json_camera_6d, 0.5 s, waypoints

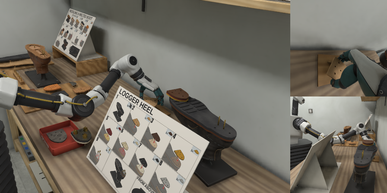R 25 20 1302, -2 90 44, 100 5 -6, 67, tips 15 9 124, 21 92 127, 4 90 126, -13 106 122, -28 104 102. Base. Camera 658, 4 -90 -44
{"arm": {"position": [0.025, 0.020, 1.302], "rotation": [0.079, -0.436, 0.897, 0.997, 0.054, -0.061], "gripper": 0.067, "thumb": [0.015, 0.009, 0.124], "index": [0.021, 0.092, 0.127], "middle": [0.004, 0.090, 0.126], "ring": [-0.013, 0.106, 0.122], "little": [-0.028, 0.104, 0.102]}, "base": [0.000, 0.000, 0.000]}

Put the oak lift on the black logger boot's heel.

{"arm": {"position": [-0.012, 0.011, 1.284], "rotation": [-0.246, -0.432, 0.868, 0.969, -0.081, 0.234], "gripper": 0.052, "thumb": [0.014, 0.016, 0.124], "index": [0.021, 0.091, 0.127], "middle": [0.004, 0.083, 0.125], "ring": [-0.013, 0.106, 0.122], "little": [-0.028, 0.104, 0.103]}, "base": [0.000, 0.000, 0.000]}
